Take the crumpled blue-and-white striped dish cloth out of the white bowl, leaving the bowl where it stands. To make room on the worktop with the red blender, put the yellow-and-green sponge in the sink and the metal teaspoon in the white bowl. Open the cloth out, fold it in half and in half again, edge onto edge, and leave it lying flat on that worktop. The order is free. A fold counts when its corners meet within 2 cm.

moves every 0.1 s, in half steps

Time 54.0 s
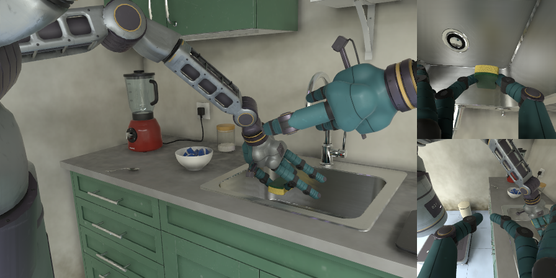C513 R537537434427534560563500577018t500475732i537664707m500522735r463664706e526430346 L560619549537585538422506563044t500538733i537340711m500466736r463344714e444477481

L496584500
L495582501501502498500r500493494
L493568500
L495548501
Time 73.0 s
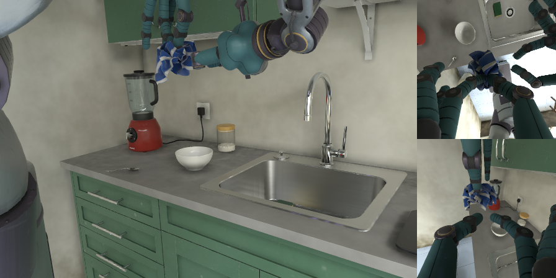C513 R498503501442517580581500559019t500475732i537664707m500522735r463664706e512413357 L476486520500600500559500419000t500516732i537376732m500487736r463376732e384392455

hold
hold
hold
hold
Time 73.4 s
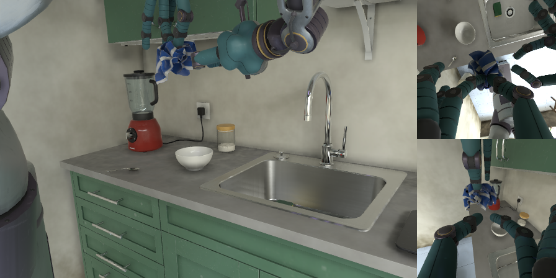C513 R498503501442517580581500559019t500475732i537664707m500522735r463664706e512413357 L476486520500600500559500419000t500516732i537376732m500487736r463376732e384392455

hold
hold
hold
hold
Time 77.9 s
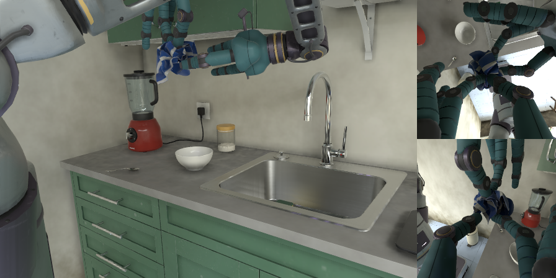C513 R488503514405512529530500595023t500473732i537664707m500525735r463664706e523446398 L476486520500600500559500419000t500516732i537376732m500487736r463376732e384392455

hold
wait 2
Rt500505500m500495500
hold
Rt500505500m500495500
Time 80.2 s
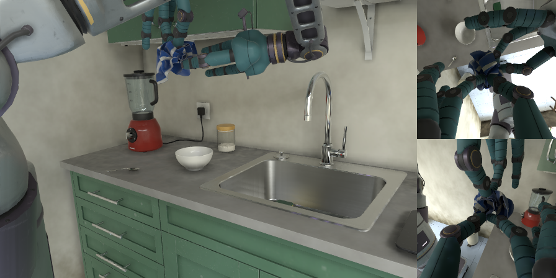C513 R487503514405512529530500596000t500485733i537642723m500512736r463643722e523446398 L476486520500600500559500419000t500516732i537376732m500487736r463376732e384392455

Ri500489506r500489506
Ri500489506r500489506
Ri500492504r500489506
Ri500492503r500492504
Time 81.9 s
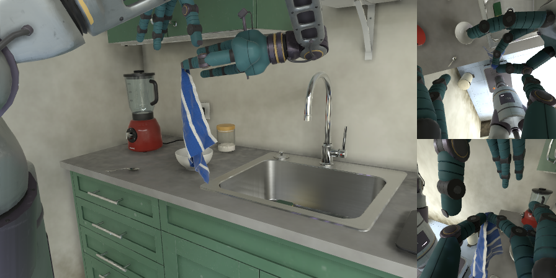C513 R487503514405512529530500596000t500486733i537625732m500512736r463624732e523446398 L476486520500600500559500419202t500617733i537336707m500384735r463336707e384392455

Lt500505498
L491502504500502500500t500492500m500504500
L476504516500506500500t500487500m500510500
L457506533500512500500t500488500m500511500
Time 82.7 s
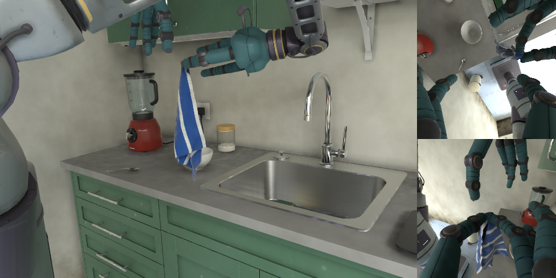C513 R488502514406516530530501595000t500486733i537625732m500512736r463624732e522444397 L457490535500600499541499409168t500602732i537336707m500405735r463336706e375392460

R499470497490504473500 L425546556502518501500t500493500m500513500
R499462497489506468500 L430558552502518501500t500492500m500512500
R499462497488506465500 L436566546502516501500t500492500m500512500
R499468497486508464500 L440570546503514499500t500492499m500512500
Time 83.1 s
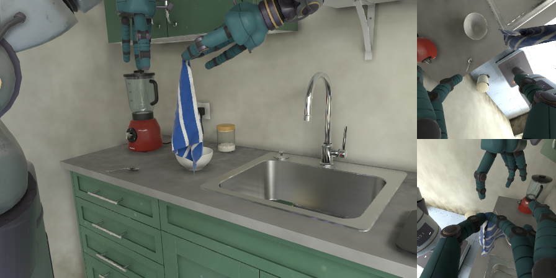C513 R488495513414540531535501594000t500486733i537625732m500512736r463624732e513428393 L443503546500600499528499404144t500593732i537336707m500421734r463336706e369393465

R497476498485508466500 L441572544503514499500t500492499m500512500
R494480499485506466500 L441574542502514501500t500491500m500512500
R492486502484506468500 L442574543503514502500t500490500m500512500
R491490504482508468500 L442574543504514500500t500490500m500505500
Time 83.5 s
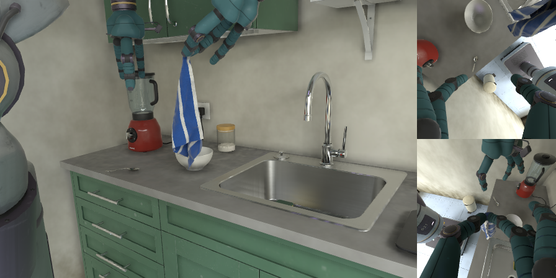C513 R488493514428563530541503591000t500486733i537625732m500512736r463624732e502414391 L430519555500600499516499401119t500583732i537336707m500435734r463336706e367396471

R489494503482508468500 L442572543503514499500t500489500m500505500
R487494502484508468500 L443574541503514499500t500490500m500504500
R489494503484508468500 L447578538503512499500t500490500
R488496505482510468500 L452582534504512500500t500490500m500502500
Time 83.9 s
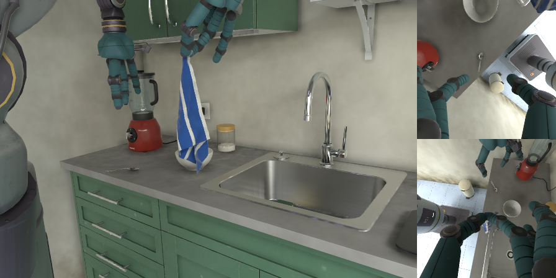C513 R486492515447581525548505587000t500486733i537625732m500512736r463624732e490406391 L418536564500600498505498400104t500571732i537336707m500439734r463336706e365401478

R488496505482510468500 L456588532504512500500t500499500m500503500
R486498504482508468500 L463590527503512499500t500493500i500505505m500513499r500506505
R486498504482508468500 L469594521502510501500t500497500i500499500m500499500r500500501
R488498505482508468500 L476598516504508500500t500495500i500499499m500497500r500499499
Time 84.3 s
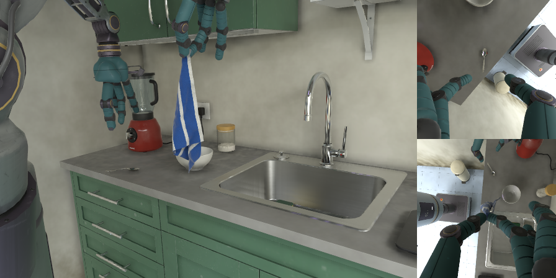C513 R485492516469594516556504583000t500486732i537625732m500512736r463624732e478401395 L410556570500600498495498400093t500566732i537337708m500444734r463338708e366408487

R488500505482506468500 L486600512504508500500
R486500504483506469500 L489598507504508500500
R486500504482508471500 L492596505503506499500i500496497m500499500
R489500503483508474500 L494586503503504499500
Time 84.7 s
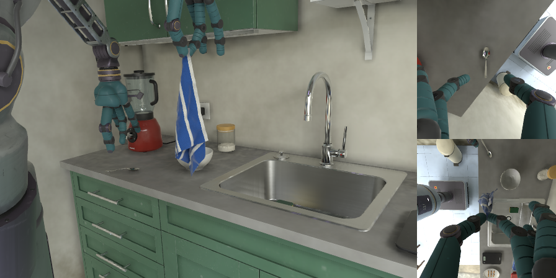C513 R483492517491600504562502578000t500486732i537625732m500512736r463624732e467399403 L407577572500600498490498401095t500564732i537338709m500440734r463336707e369418496

R490502501487504478500 L496564502503504499500
R494504499492502486500 L498538499i500498498
L500514496
hold
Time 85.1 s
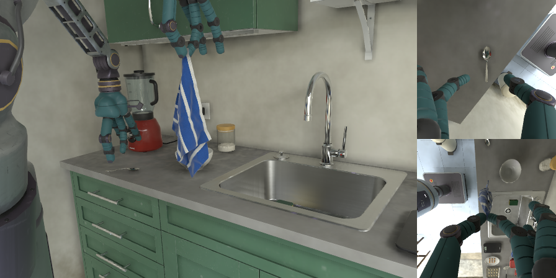C513 R483492517500600500563500577000t500486732i537625732m500512736r463624732e461400407 L407585573500600499488499401096t500564732i537338708m500440734r463336707e371422500

L502498497
L501500498
R499500497
hold
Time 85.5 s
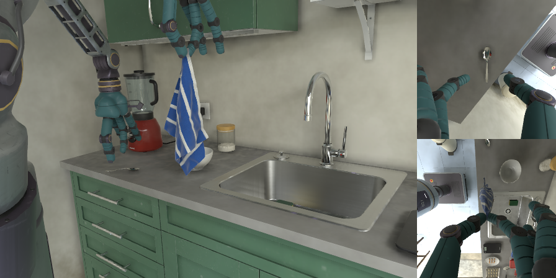C513 R483492517500600500563500577000t500486732i537625732m500512736r463624732e461400407 L407585573500600499488500401096t500564732i537338709m500440734r463336707e371422500

L502498497
R500500496
hold
L501500498
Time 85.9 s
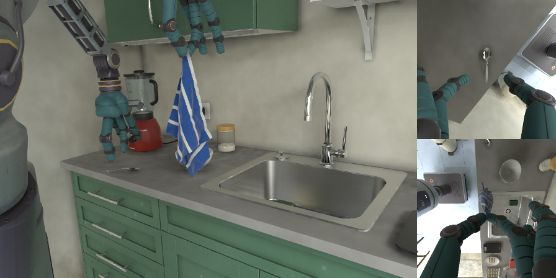C513 R483492517500600500563500577000t500486732i537625732m500512736r463624732e461400407 L407585573500600500488500401096t500564732i537338709m500440734r463336707e371422500

hold
hold
hold
hold
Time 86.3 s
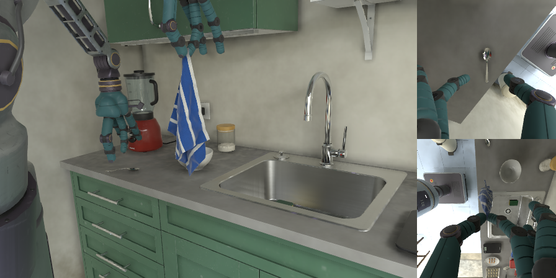C513 R483492517500600500563500577000t500486732i537625732m500512736r463624732e461400407 L408585573500600499488500401096t500564732i537338709m500440734r463336707e371422500

hold
hold
hold
hold
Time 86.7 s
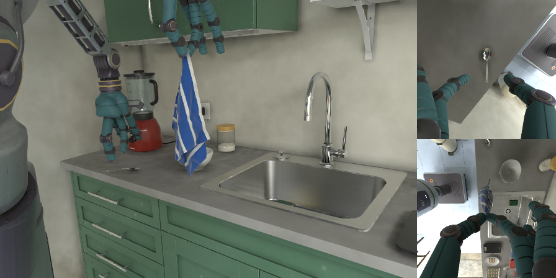C513 R483492517500600500563500577000t500486732i537625732m500512736r463624732e461400407 L408585573500600500488500401096t500564732i537338709m500440734r463336707e371422500

hold
hold
hold
hold
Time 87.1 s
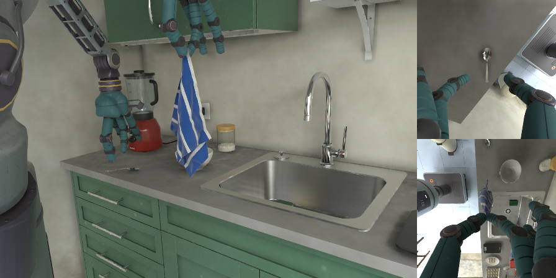C513 R483492517500600500563500577000t500486732i537625732m500512736r463624732e461400407 L408585573500600500488500401096t500564732i537338709m500440734r463336707e371422500

hold
hold
hold
hold
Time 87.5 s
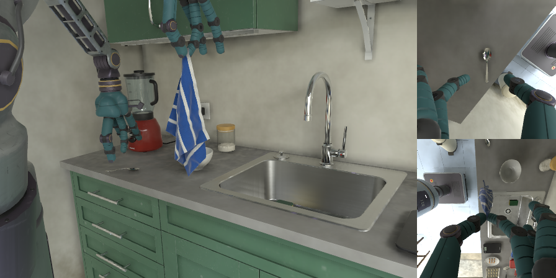C513 R483492517500600500563500577000t500486732i537625732m500512736r463624732e461400407 L408585573500600500488500401096t500564732i537338709m500440734r463336707e371422500

hold
hold
hold
hold
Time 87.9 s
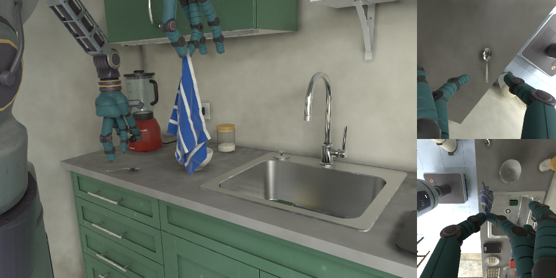C513 R483492517500600500563500577000t500486732i537625732m500512736r463624732e461400407 L408585573500600500488500401096t500564732i537338709m500440734r463336707e371422500

hold
hold
hold
hold
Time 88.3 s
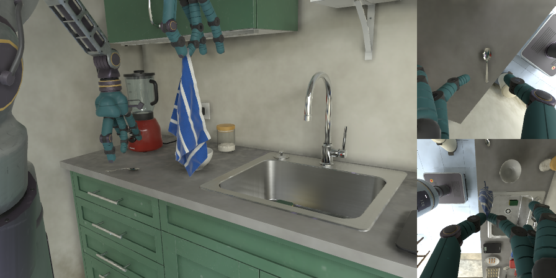C513 R483492517500600500563500577000t500486732i537625732m500512736r463624732e461400407 L408585573500600500488500401096t500564732i537338709m500440734r463336707e371422500

hold
hold
hold
hold
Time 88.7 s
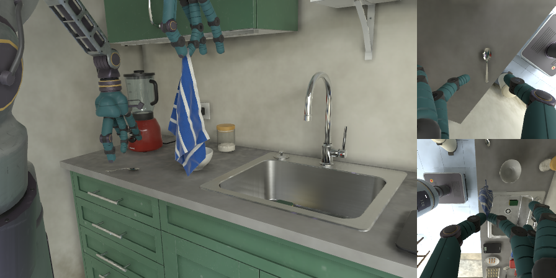C513 R483492517500600500563500577000t500486732i537625732m500512736r463624732e461400407 L408585573500600500488500401096t500564732i537338709m500440734r463336707e371422500

hold
L499508497t500498500i500498498m500501500
L502518497t500493500m500507500
L503522495t500488500m500512499
L503520495502500501500t500488497m500512496
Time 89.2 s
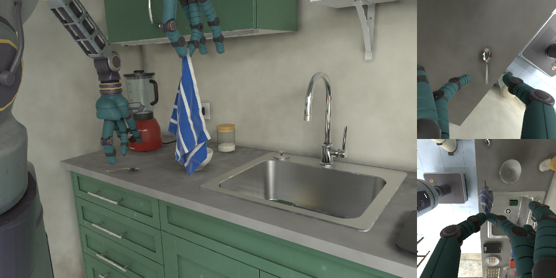C513 R483492517500600500563500577000t500486732i537625732m500512736r463624732e461400407 L408588573500600499488499401084t500558732i537339710m500446734r463336706e372424501

L502520497t500488490m500511488
R500500496 L502520497t500489483m500512479
L502520497t500488479m500511481
L502520497t500488485m500510489
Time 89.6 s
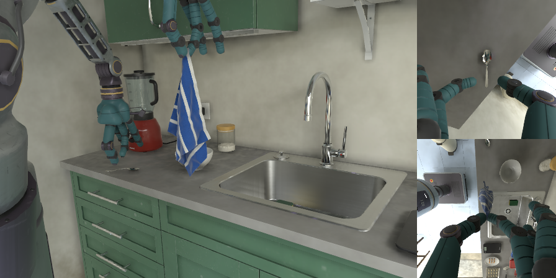C513 R483492517500600500563500577000t500486732i537625732m500512736r463624732e461400407 L408592573500600500488500401051t500543717i537339710m500463714r463336706e374426502

L502520497m500510496
L502520497m500506500
L502518497t500498499m500505500
L502516497t500498501m500503500
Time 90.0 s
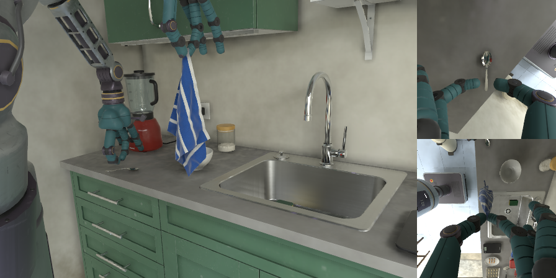C513 R483492517500600500563500577000t500486732i537625732m500512736r463624732e461400407 L409596572500600500488500401033t500533706i537339710m500472711r463336706e375428504

L500516496t500496502
L500518496t500497500m500502499
L500518496t500494498i500501500m500508496r500506505
L501516498t500501500i500497497m500501500r500499500
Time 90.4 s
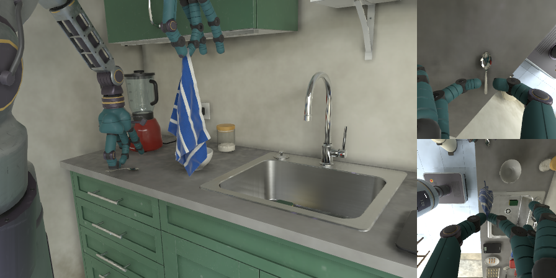C513 R483492517500600500563500577000t500486732i537625732m500512736r463624732e461400407 L409600572500600500488500401026t500530707i537341711m500476709r463337707e376431505

L501514498t500497499i500498498m500506498r500504503
L501514498t500500501i500492493m500496502r500497498
L499508497t500499501i500494494
Li500494494m500496502
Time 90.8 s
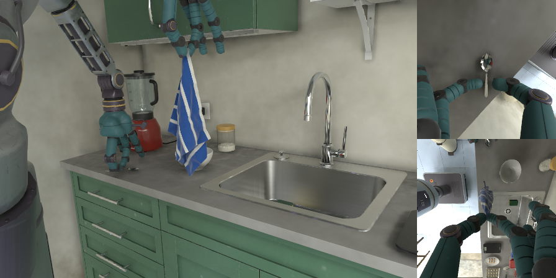C513 R483492517500600500563500577000t500486732i537625732m500512736r463624732e461400407 L409603572500600500488500401024t500529707i537340711m500476710r463336707e376432506

Li500494495
Li500494494
Li500494494
Li500495496
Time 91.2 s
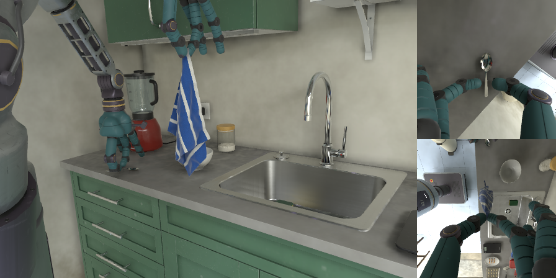C513 R483492517500600500563500577000t500486732i537625732m500512736r463624732e461400407 L409603572500600500488500401025t500528708i537340711m500475711r463337707e376432506

hold
L499504497i500495496
L499508497i500499499
L501512498
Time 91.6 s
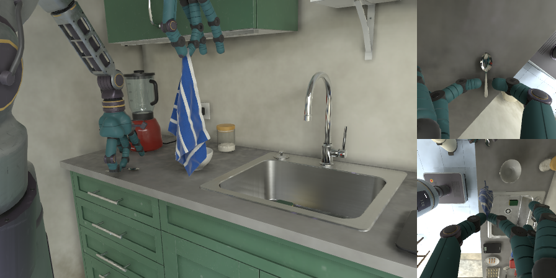C513 R483492517500600500563500577000t500486732i537625732m500512736r463624732e461400407 L409604572500600500488500401025t500528708i537335706m500475711r463337707e377433506

L501512498
L499510497i500497497
L499510497
L499500497
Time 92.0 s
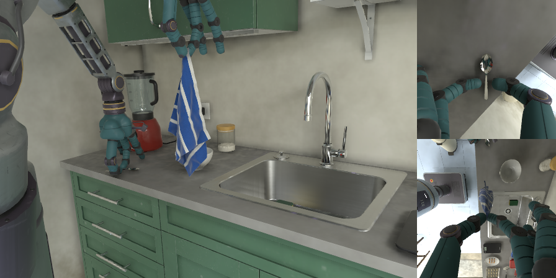C513 R483492517500600500563500577000t500486732i537625732m500512736r463624732e461400407 L409605572500600500488500401025t500528707i537339709m500475710r463337707e377434507

hold
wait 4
Lt500498500i500497497m500502500
Lt500495500m500505500
hold
